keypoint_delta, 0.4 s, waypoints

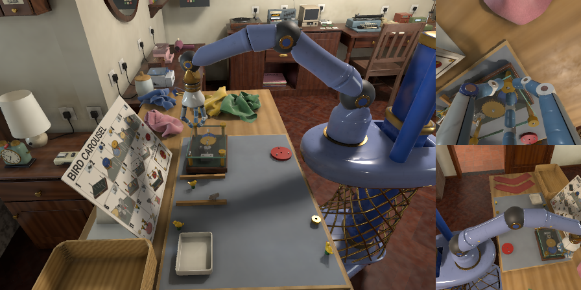R -105 550 916, 0 100 0, 89 0 46, 17, tips 0 -18 146, 15 8 145, -10 11 145. Base. Camera 648, -2 58 81, 100 3 0

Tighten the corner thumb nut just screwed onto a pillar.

R499498500497500499505500503t500497500i502502500m499500500 B500500500
